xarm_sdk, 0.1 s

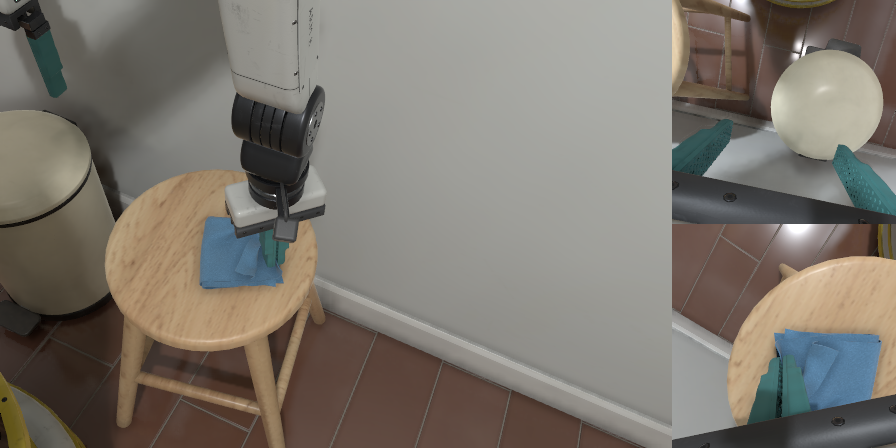R 544 -336 470, 0 0 -100, -72 70 0, 2. L 591 75 578, 0 0 -100, 0 100 0, 110. Camera 175 -505 1114, 57 14 -81, 38 -92 11
right.set_servo_cartesian([544.0, -335.6, 470.1, 179.9, 0.2, -134.2])
right.set_gripper_position(14)
left.set_servo_cartesian([590.6, 75.1, 577.7, 179.9, -0.1, 180.0])
left.set_gripper_position(850)

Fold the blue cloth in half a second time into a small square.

right.set_servo_cartesian([541.6, -332.9, 477.0, 179.9, 0.2, -134.2])
right.set_gripper_position(3)
left.set_servo_cartesian([590.7, 75.0, 577.6, 179.9, 0.0, 180.0])
